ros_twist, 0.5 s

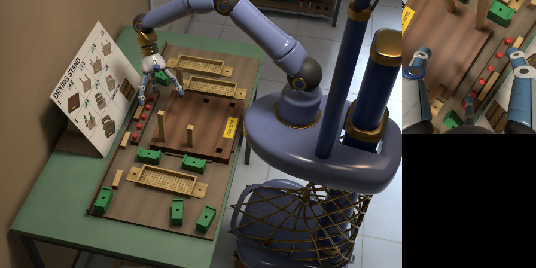R 540 81 133, -31 33 -89, 95 20 -26, 142, tips 0 -82 147, 71 41 146, -71 41 146. Base. Camera -87 1312 1420, 24 -63 -74, -93 -36 0

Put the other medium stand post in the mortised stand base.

twist: {linear: {x: 0.084, y: -0.020, z: -0.080}, angular: {x: -0.62, y: -0.05, z: 0.06}}
gripper: {position: 0.142}
thumb: {thumb_x: 0.000, thumb_y: 0.000, thumb_z: 0.000}
index: {index_x: 0.000, index_y: 0.000, index_z: 0.000}
middle: {middle_x: 0.000, middle_y: 0.000, middle_z: 0.000}
cmd_vel: {linear: {x: 0.000, y: 0.000}, angular: {z: 0.000}}
